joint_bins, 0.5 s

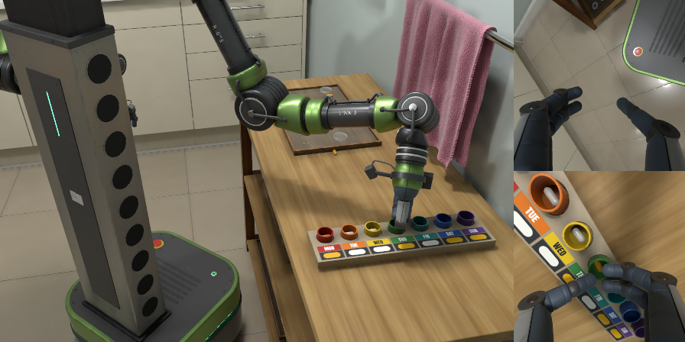R joints 81 20 83 -40 -95 -105, 94 -742 799, 0 0 -100, 95 30 0, 6, tips 0 -13 129, 12 12 131, -12 10 130. L joints 8 -43 123 0 -99 0, 188 236 687, 34 5 -94, -93 -14 -34, 49, tips 0 34 146, 12 -33 147, -12 -33 147. Torso joints 577. Base. Camera -733 -982 1482, 67 49 -55, 58 -81 -3

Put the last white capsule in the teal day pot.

128 128 133 128 123 124 41 128 122 129 128 133 128 128 133 128 128 128 128 128 128 128 100 128 128 128 128 128 128 128 128 128 128 128 128 128
